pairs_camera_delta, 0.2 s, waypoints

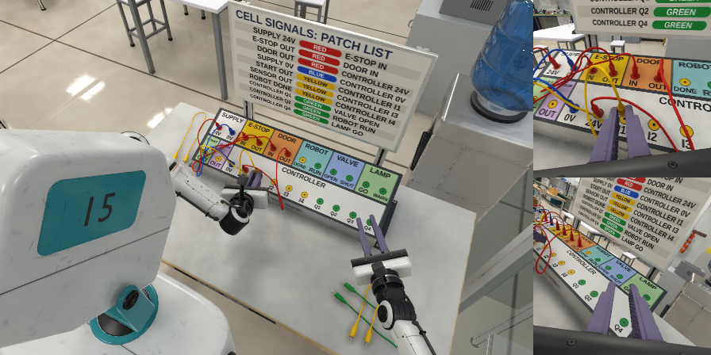R 264 119 938, -4 -67 74, 96 -24 -17, 23. L -33 -8 1129, 19 -45 87, 98 5 -19, 11. Base. Camera 981, 0 -62 -79

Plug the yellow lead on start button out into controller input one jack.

R: position x=+0 y=+0 z=+0 | L: position x=+1 y=+2 z=+2 grip=-11 | base forward=+0 left=+0 turn_left=+0.0
